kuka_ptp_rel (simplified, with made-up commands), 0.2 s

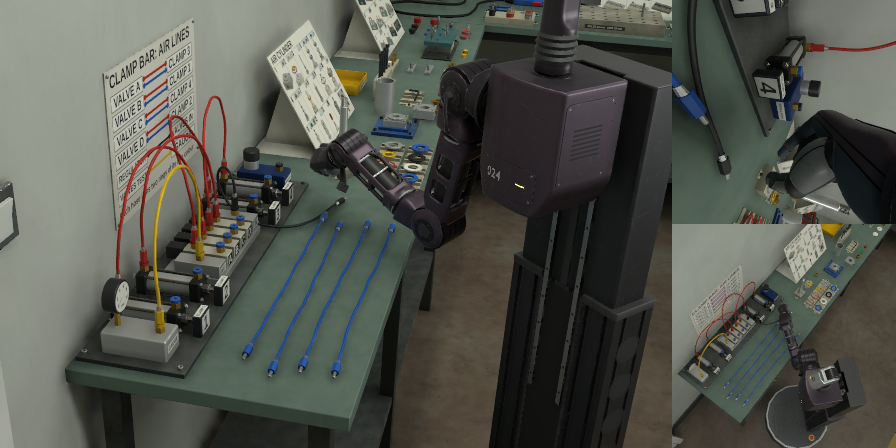R joints -4 9 80 107 -18 -63 -36, 52 -628 83, -64 -38 -67, 53 -85 -2, 11, tips 12 23 104, 13 56 105, 5 37 62, -8 34 56, -18 33 50. Torso joints 769. Base. Camera 1131 990 924, -50 -74 -45, -84 55 3

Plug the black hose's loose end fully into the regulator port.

PTP_REL {A1 0.48, A2 -0.32, A3 0.44, A4 -1.99, A5 -1.68, A6 1.45, A7 1.28}
GRIP(10.8)
